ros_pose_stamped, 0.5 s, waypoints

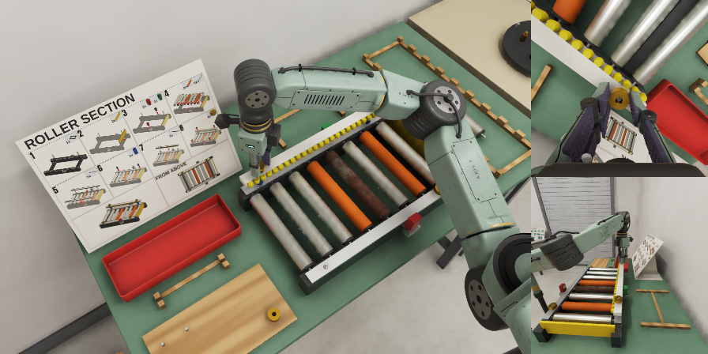R 730 199 993, 0 0 -100, -64 77 0, 26. Base. Camera 236 486 1815, 46 -29 -84, -55 -84 -2
pose: {position: {x: 0.7297, y: 0.1987, z: 0.9933}, orientation: {x: -0.341, y: 0.940, z: 0.000, w: 0.002}}
gripper: {position: 0.0256}
base: {forward: 0.0000, left: 0.0000, turn_left: 0.000}

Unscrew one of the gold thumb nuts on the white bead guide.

pose: {position: {x: 0.7291, y: 0.1992, z: 0.9942}, orientation: {x: -0.385, y: 0.923, z: 0.000, w: 0.002}}
gripper: {position: 0.0398}
base: {forward: 0.0000, left: -0.0001, turn_left: 0.000}
